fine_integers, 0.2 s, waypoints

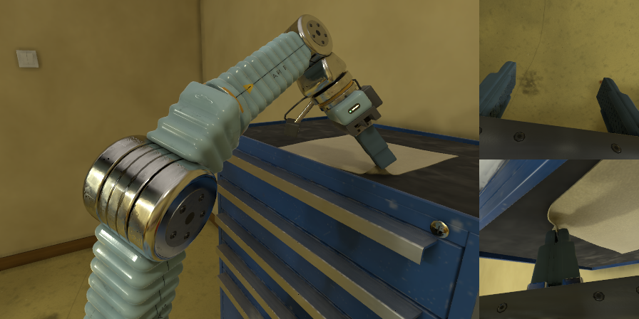R -10 -636 990, -39 -51 -77, 83 -56 -6, 2. L 424 203 935, 0 0 -100, 0 100 0, 94. Camera -294 -200 1126, 83 -48 -29, -50 -87 0
-977,-63606,99024,23882,13073,-9057,156,42441,20255,93463,-1,-31403,-7,9400

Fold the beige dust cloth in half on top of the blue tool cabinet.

1882,-65205,100543,24144,14117,-10172,220,42439,20256,93465,-3,-31406,0,9400
